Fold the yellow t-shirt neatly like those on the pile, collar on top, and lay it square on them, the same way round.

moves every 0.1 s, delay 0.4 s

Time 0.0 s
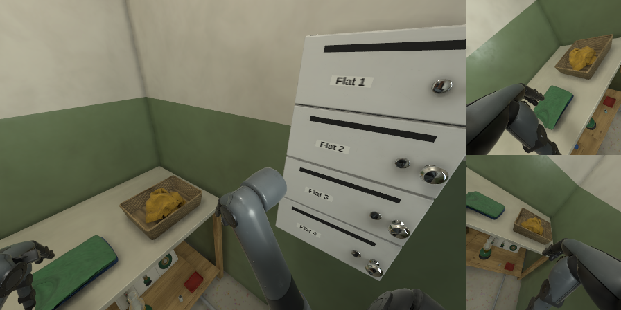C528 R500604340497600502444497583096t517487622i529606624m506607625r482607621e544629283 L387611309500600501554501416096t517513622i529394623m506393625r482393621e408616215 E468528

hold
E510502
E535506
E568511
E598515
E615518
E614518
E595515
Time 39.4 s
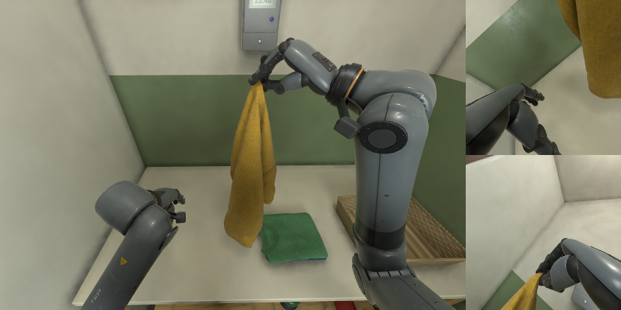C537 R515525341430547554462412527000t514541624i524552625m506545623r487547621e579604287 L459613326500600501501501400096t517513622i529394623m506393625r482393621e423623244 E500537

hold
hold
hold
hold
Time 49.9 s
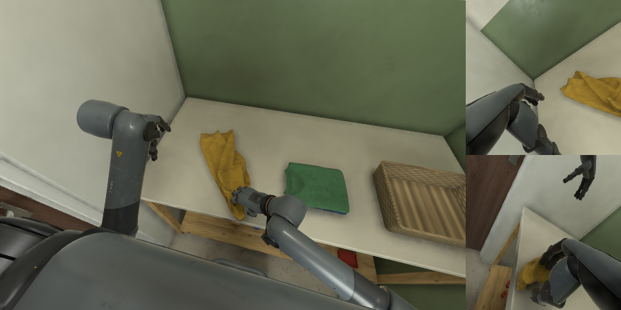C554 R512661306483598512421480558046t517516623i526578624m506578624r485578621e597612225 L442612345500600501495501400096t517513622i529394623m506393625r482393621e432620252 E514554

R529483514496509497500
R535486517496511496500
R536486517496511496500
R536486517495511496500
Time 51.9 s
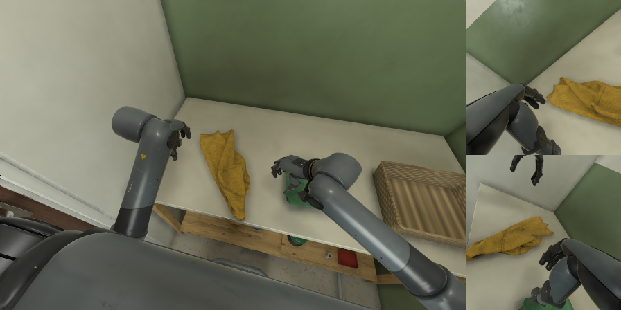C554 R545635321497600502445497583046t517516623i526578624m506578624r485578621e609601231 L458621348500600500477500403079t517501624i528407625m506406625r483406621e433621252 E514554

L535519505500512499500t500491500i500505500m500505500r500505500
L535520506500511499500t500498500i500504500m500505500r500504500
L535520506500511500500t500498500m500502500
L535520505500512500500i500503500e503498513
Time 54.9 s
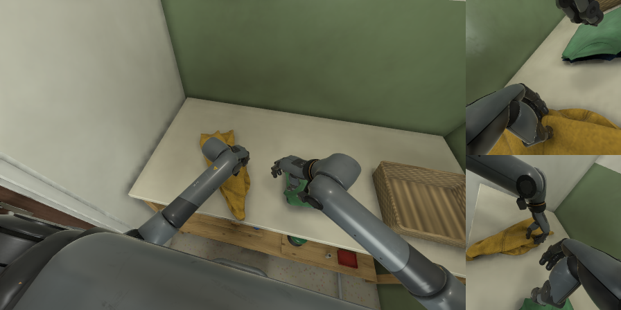C554 R545636321497600502445497583046t517516623i526578624m506578624r485578621e609601231 L509664355501600500432500427021t517472624i525434625m506435624r486435621e441621264 E514554

Lt500495500i500505500m500505500r500505500
L500501500t500494500i500505500m500505500r500506500
Lt500494500i500505500m500505500r501506500
Lt500494500i499505500m500505500r501506500
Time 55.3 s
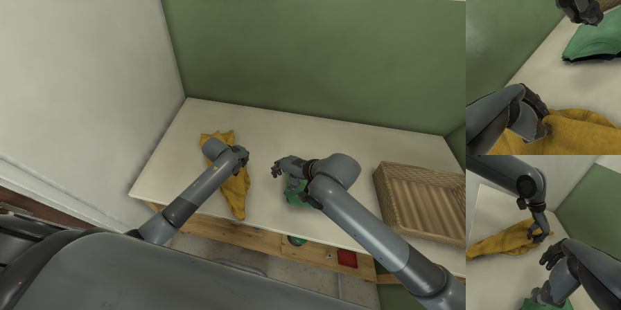C554 R545636321497600502445497583046t517516623i526578624m506578624r485578621e609601231 L509664355501600500432500427011t517467624i525438625m506440625r486440621e441621264 E514554

Lt500493500i499506500m500506500r500505500
L499497499t500493499i499507499
L495489497t500492497i500505498m500503498
L491482495t502479493i499512496m500507496
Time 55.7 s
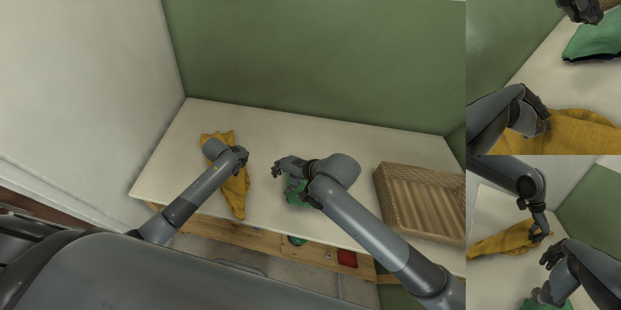C554 R545636321497600502445497583046t517516623i526578624m506578624r485578621e609601231 L509664355501600500432500427000t517461624i524444625m506447625r487447621e441621264 E514554

L489479493t503468488i499517493m500510495
L489480493t505463484i498519491m500511494
L489480494t505464484
L489479494m500511494
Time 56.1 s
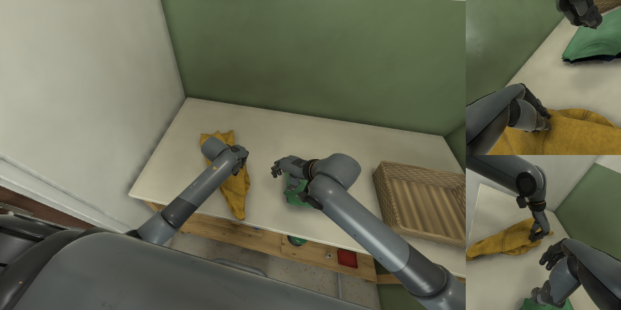C554 R545636321497600502445497583046t517516623i526578624m506578624r485578621e609601231 L509663355501600500432500427000t517461626i524446626m506449626r487452621e440621263 E514554

L490479492
L491481493
hold
L499498499
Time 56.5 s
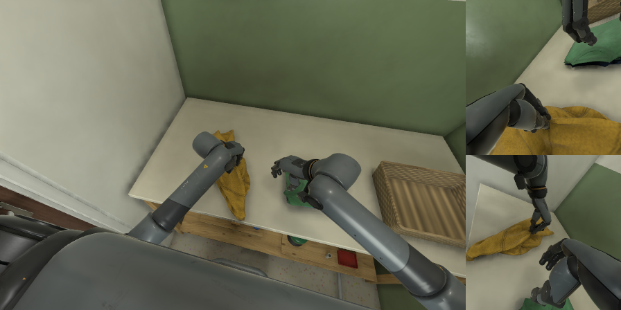C554 R545636321497600502445497583046t517516623i526578624m506578624r485578621e609601231 L503653352501600500432501427000t516458625i524447626m506449626r487452621e437621261 E514554

hold
hold
hold
hold
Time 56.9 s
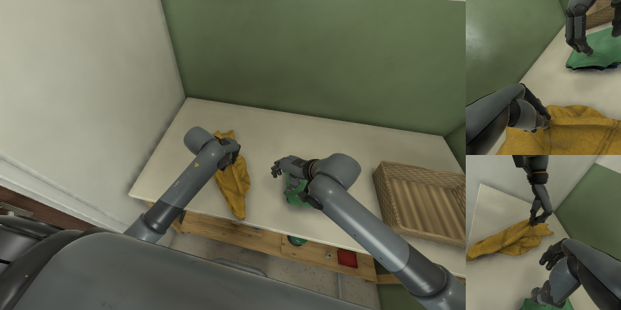C554 R545636321497600502445497583046t517516623i526578624m506578624r485578621e609601231 L500646349501600500432501427000t516458625i524447626m506449626r487452621e434620260 E514554

L489496496500495500500
L478492492500490500500
L474490490500489500500
L475490490500489500500
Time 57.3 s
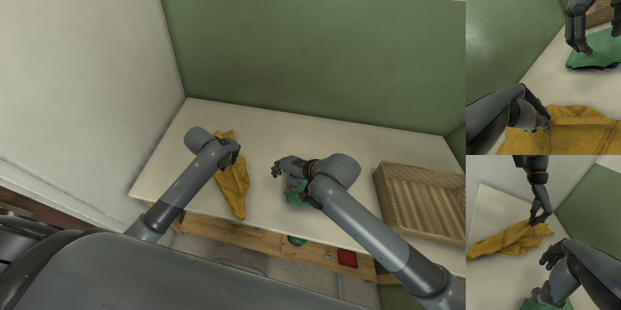C554 R545636321497600502445497583046t517516623i526578624m506578624r485578621e609601231 L500646349501600500432500427000t516458625i524447626m506449626r487452621e434620260 E514554

L475491491500488500500
L474493491500488501500
L473500491500489501500
L472508492500489500500
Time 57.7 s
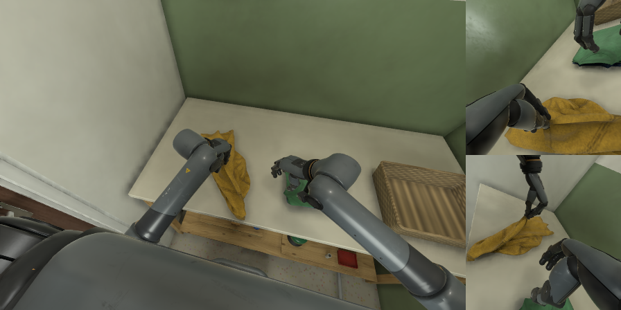C554 R545636321497600502445497583046t517516623i526578624m506578624r485578621e609601231 L491642346501600500442501418000t516457625i524447626m506450626r487452621e432620254 E514554

L471512491500489500500
L471514491500488501500
L471514491500488501500
L472515491500489500500
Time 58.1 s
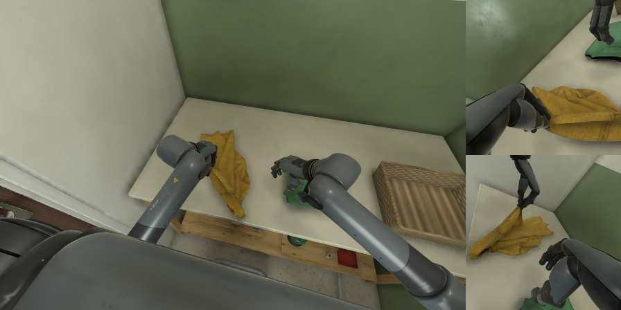C554 R545636321497600502445497583046t517516623i526578624m506578624r485578621e609601231 L480641342501600501456501410000t516457624i524447626m506450625r487452621e430620244 E514554

L476517494500491500500
L480519496500493500500
L482519498500494500500
L482520498500495501500
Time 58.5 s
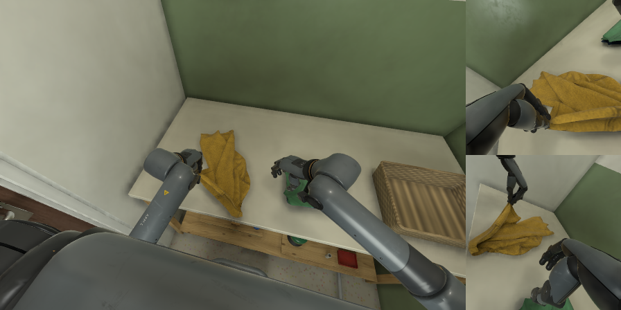C554 R545636321497600502445497583046t517516623i526578624m506578624r485578621e609601231 L466647337500600501474501403000t516457624i524447626m506450625r487452621e429618233 E514554

L482520499500495501500
L482519499500494500500
L482520498500494500500
L483519499500494500500e497497495
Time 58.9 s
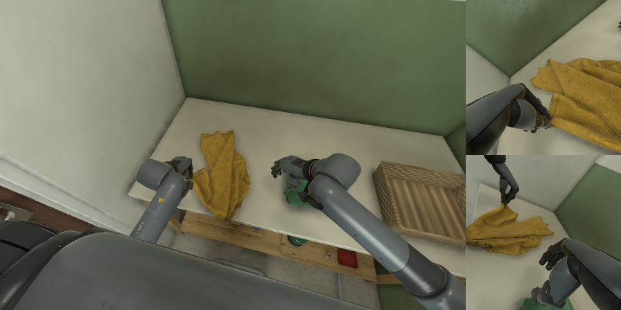C554 R545636321497600502445497583046t517516623i526578624m506578624r485578621e609601231 L458654336501600501484501401000t516456624i524447626m506450625r487452621e430616226 E514554

L490512499
hold
L499500500
hold
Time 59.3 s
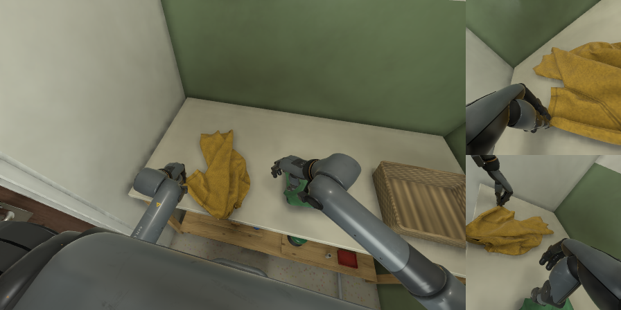C554 R545636321497600502445497583046t517516623i526578624m506578624r485578621e609601231 L449664335500600500493500400000t516456624i524447626m506450625r487452621e430615223 E514554

hold
hold
hold
Li498520491
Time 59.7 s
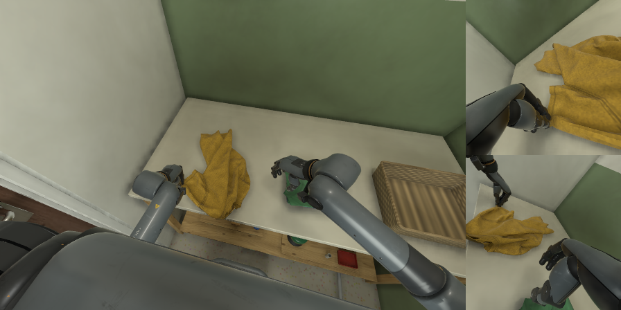C554 R545636321497600502445497583046t517516623i526578624m506578624r485578621e609601231 L447666335500600500495500400000t516456624i524447626m506450625r487452621e429614222 E514554

Lt504476489i499514494m500506496r500496500
Lt502498498i500498499m500491500r499485501
Lt501516499i501484500m500482500r498474502
Lt502524500i502481500m500478500r498481500
Lt502527499i502481499m500483499
Lt500516500m500490499r499494498
Lt499506499i500496499
Lt499500500m500499500
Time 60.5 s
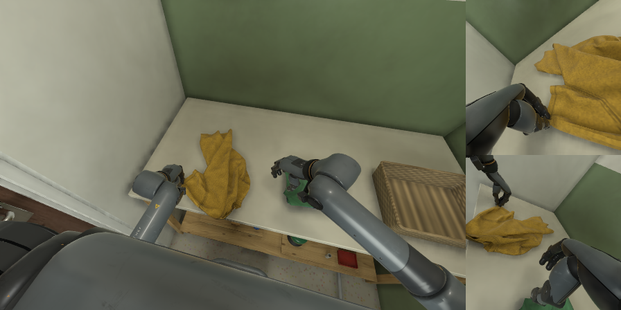C554 R545636321497600502445497583046t517516623i526578624m506578624r485578621e609601231 L447666335500600500495500400000t516458624i524443625m506442625r486439622e429614222 E514554

hold
hold
hold
R493504502500497500500t500503500i500497500m500497500r500498500 L500493500
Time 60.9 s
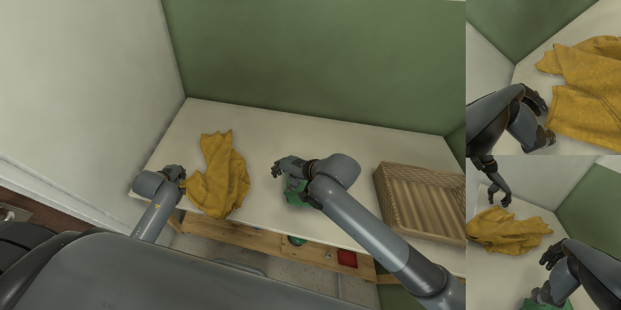C554 R545636321497600502445497583046t517516623i526578624m506578624r485578621e609601231 L447666335500600500495500400041t517482623i526425625m506425624r485427621e429614222 E514554

R486507504500493500500t500506500i500498500m500499500 L500485499
R484508505500492500500t500502500m500499500r500498500 L499482499
R484508505500492500500t500505500i500498500m500499500 L499483499500501500500
R486508505500493500500t501510499i500494500m500497500 L504490496500506500500
R489508504500493500500t500502500i500499500m500500501 L509497494500511500500
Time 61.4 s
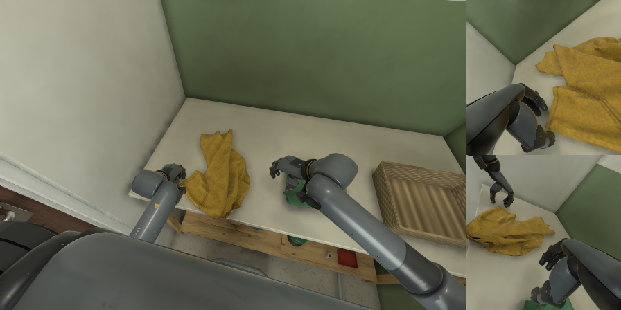C554 R543637321497600502442497582043t517517623i526577624m506577624r485577621e609602232 L447664335500600500495500400040t517482623i526425624m506425624r485425621e429614222 E514554

R491507502501494500500t500496500m500500501 L510500493500514500500
R491507502500494500500m500501500 L510499492500514500500
R490508502500494501500 L510499491500514500500
R490508503500494500500 L510499492500514499500
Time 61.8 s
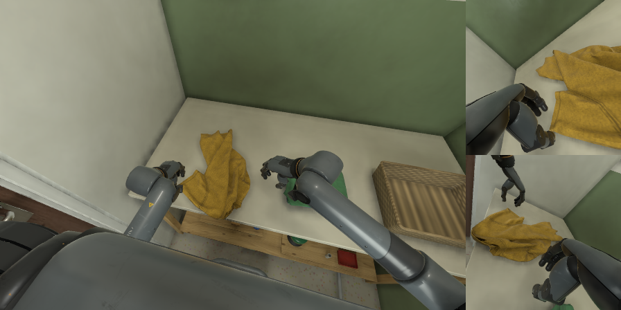C554 R537640323497600502434497575036t517522623i526574624m506575624r485576621e607603237 L448658334500600501491501400040t517482623i526425624m506425624r485425621e426613222 E514554

R490507503500493500500 L510499493500514499500
R490507503500493500500 L510500492500514500500
R490507503500494500500 L510501492500514500500
R491507502500494500500 L510500493500514500500
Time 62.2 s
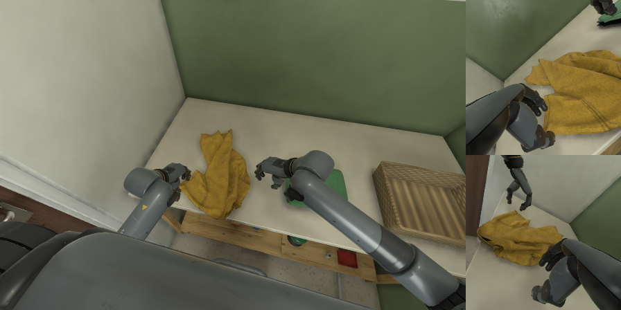C554 R533644324497600502426497568040t517518623i526575624m506575624r485576621e606603241 L453658330500600501468501405040t517482623i526425624m506425624r485425621e419610221 E514554

R491507502500494501500 L510500493499514500500
R492507502500494501500 L509500493499513499500
R495504502 L505500496500508499500
hold
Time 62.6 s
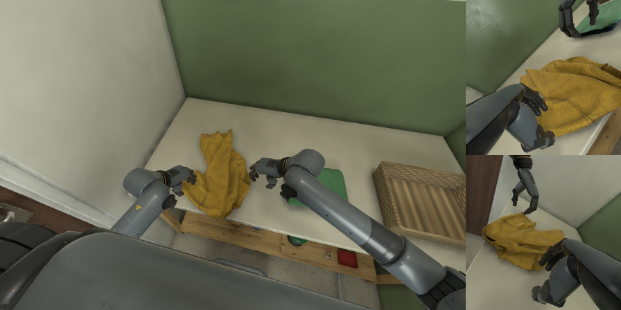C554 R529648326497600501420497560040t517518623i526575624m506575624r485576621e604603245 L458658327500600501448501415040t517482623i526425624m506425624r485425621e412606223 E514554

L501500499
hold
L500500500
Le510507496
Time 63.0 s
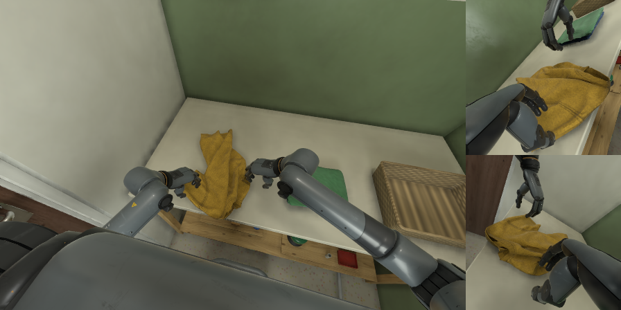C554 R526650327496600501416497554040t517518623i526575624m506575624r485576621e602603248 L461658324501600500436501423040t517482623i526425624m506425624r485425621e406603226 E514554

Le522513491
Le527515490
Le529514491
Le526511493
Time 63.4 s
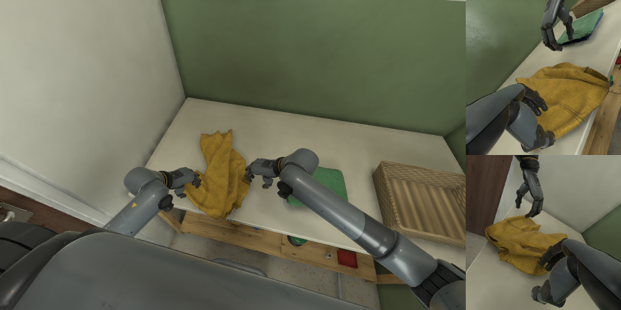C554 R526650327496600501416496554040t517518623i526575624m506575624r485576621e602603248 L461658324501600500436501423040t517482623i526425624m506425624r485425621e406603226 E514554

hold
hold
hold
hold
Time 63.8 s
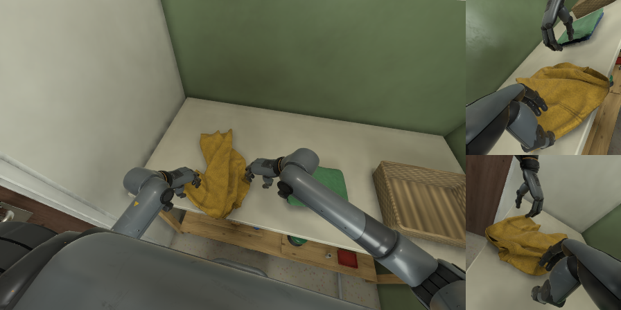C554 R526650327496600501416496554040t517518623i526575624m506575624r485576621e602603248 L461658324501600500436501423040t517482623i526425624m506425624r485425621e416609222 E514554

hold
R496503501500497500500 L505500497500506500500
R491506502500494500500 L509500494500512500500
R489507503500493499500 L510501493500514500500
R490507503500494499500 L510501492500514500500e490497508
